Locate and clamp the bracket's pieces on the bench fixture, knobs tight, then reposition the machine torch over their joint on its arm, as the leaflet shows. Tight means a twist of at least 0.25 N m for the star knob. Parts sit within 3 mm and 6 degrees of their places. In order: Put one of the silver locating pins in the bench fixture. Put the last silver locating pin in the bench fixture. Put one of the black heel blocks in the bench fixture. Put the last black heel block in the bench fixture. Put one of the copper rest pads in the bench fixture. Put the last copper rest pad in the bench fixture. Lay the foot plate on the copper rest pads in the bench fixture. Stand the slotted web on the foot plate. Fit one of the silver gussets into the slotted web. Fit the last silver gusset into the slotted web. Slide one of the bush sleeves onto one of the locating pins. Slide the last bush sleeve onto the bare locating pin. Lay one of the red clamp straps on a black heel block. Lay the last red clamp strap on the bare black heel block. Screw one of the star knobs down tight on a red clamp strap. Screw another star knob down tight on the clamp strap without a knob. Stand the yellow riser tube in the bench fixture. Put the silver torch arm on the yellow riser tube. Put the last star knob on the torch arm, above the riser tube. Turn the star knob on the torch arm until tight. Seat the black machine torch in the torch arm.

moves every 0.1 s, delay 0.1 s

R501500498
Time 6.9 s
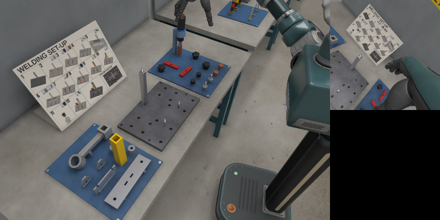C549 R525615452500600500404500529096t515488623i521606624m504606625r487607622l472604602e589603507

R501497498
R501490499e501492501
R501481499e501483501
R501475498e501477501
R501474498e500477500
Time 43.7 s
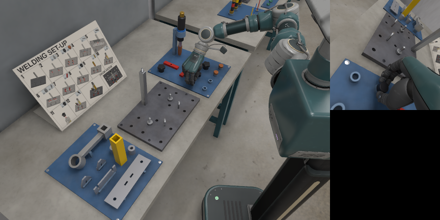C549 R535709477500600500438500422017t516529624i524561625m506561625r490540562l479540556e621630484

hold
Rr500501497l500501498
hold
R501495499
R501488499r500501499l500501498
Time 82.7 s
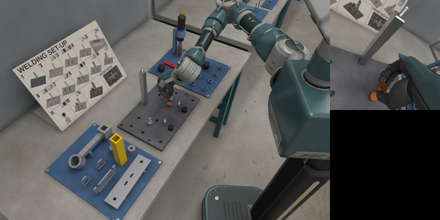C549 R500694439500600500443500582016t515530624i524561625m506561625r490543556l478542551e559619483

R481513456500514500500e442503459
R488515468500511500500
R494517482500507500500
R499514493
R501508498
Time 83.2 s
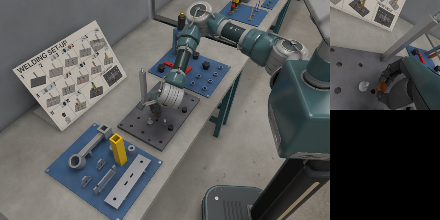C549 R491702420500600500462500593016t515530624i524561625m506561625r490543556l478542551e533623465

R501504499
R501502499500501500500
hold
hold
hold
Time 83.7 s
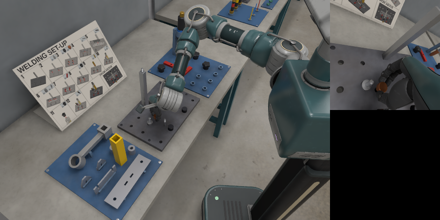C549 R491705420500600500464500593016t515530624i524561625m506561625r490543556l478542551e532624464

hold
hold
R502499499
R503499499
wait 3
R501500499t500518494i498490497
R500502499
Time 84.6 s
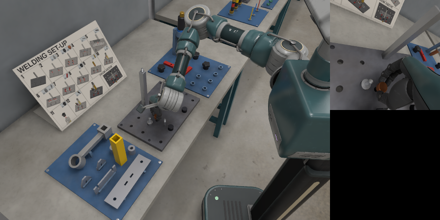C549 R492705420500600500464500593016t515530624i524561625m506561625r490543556l478542551e533624465

R500503499
R500503500
R501503500
R501503500
R501503499
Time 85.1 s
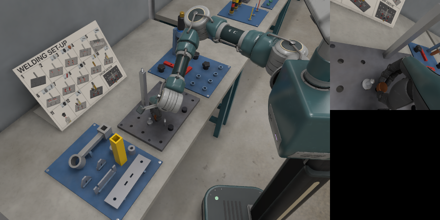C549 R492706420500600500464500593016t515530624i524561625m506561625r490543556l478542551e533625464

R502504499
R502504499
R501503499
R501503499
R501504499
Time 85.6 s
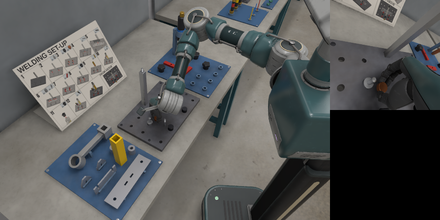C549 R492708420500600500464500593016t515530624i524561625m506561625r490543556l478542551e532627464

R500505499
R500504499
Rt503518494
R501500499
hold
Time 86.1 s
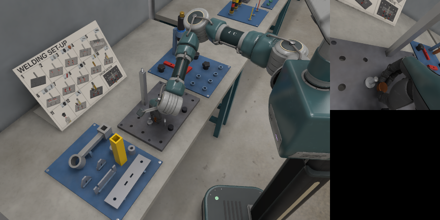C549 R492710420500600500464500593016t514530624i524561625m506561625r490543556l478542551e532627464

hold
hold
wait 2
R501500499t501510497i498495498m500494498
Rt500501500i500499500m500499500
Rt500499500i500501500m500501500
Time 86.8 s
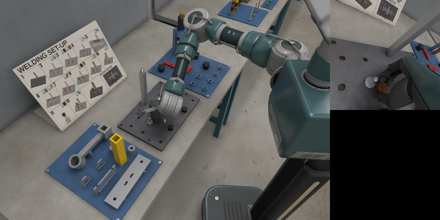C549 R492710420500600500464500593016t515530624i524561625m506561625r490543556l478542551e532627464

Rt500499500i500501500m500502500
Rt500498500i500502500m500502500
Rt500497500i500503500m500503500
Rt500491500i500510500m500510500r500499502l500499502
Rt500484500i500518500m500517500r500498506l500499503
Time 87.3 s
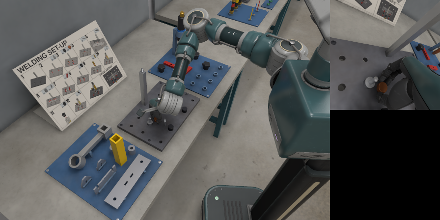C549 R492710420500600500464500593022t515527624i524564625m506565625r490543556l478542551e532627464

Rt501477499i500524499m500519499r500499504l501497504
Rt501473499i499528498m501524499r500497504l501499505
Rt500485500i498525497m501523498r500498504l500500503
Rt500496501i499508500m501518498l500500503
Rt500503501i500496502m500506500
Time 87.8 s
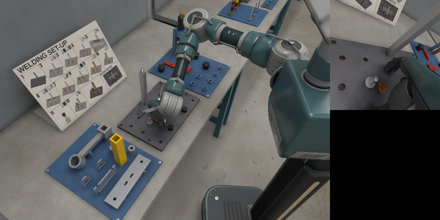C549 R492710420500600500464500593086t515498624i523600623m507597624r490539563l478540557e532627464

Ri501491502m500495501r500500502l500500502
Rt500502500i501494501m500491502
Rt500502500r500501501
Rm500498501r500501501
Rm500497500
R501496499
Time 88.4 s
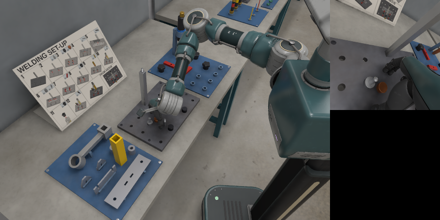C549 R492710420500600500464500593076t515502624i524592625m507594625r490540566l478540559e532627464

R501486498m500497500
R504476493500498500500m500499500
R510471485500494500500
R516472475501491500500m500501500
R521478464502490500500e485490485
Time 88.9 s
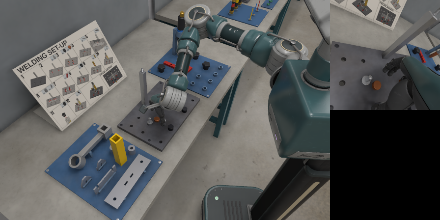C549 R494700416500600500459500591074t515502624i524592625m507591625r490540566l478540559e532624464

R521485454502489499500t500499500e476495472
R519492448501489499500e472499464
R514496446501489499500e469494456
R506496445501489499500e471493452
R496498444501489499500e476502452
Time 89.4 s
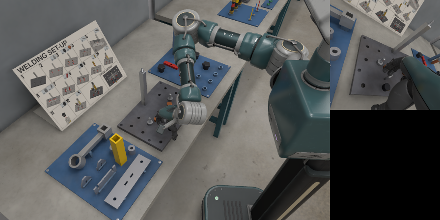C549 R503694391500600503442498581075t515502624i524592625m507592625r490540566l478540559e520621449

R487503446501488499500e481507454
R478505450501488499500
R471506455501489499500
R466509460501489499500
R461511465501489499500
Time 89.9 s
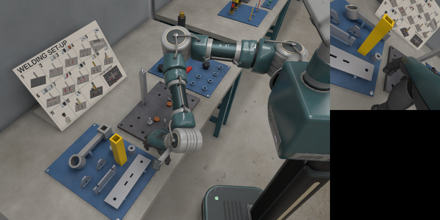C549 R492696366502600506426497568075t515502624i524592625m507592625r490540566l478540559e510622425

R457512470500489499500e496501475
R455512475500489500500
R459512481500490500500
R470514488500492500500
R482511493500495501500
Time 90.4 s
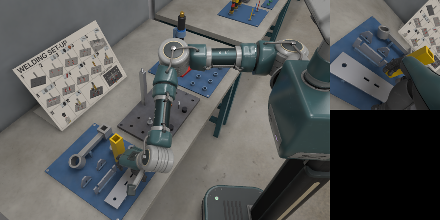C549 R471703352504600508415499553075t515502624i524592625m507592625r490540566l478540559e508624412

R492506498500498501500
hold
hold
hold
hold
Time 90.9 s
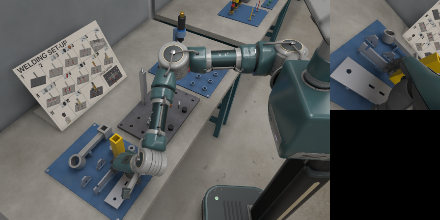C549 R467705352503600508413498550075t515502624i524592625m507592625r490540566l478540559e508626410

R502509499
R502516499
R502515499
R502508499
R502504500
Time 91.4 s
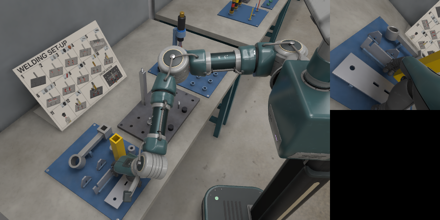C549 R468710351503600508413498550075t515502624i524592625m507592625r490540566l478540559e508630409

R501503500
hold
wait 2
Rt500505500i500495500m500495500
R502500499
Ri500495500m500495500
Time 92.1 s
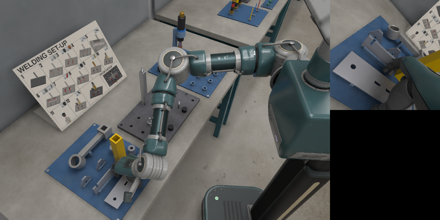C549 R468711351502600508414498550074t515502624i524591625m507591625r490540566l478540559e508631409

Rt500504500i500495500m500495500
Rt500504500i500495500m500495500
Rt500504500i500495500m500495500
Rt500504500i500495500m500495500
Rt500504500i500495500m500495500
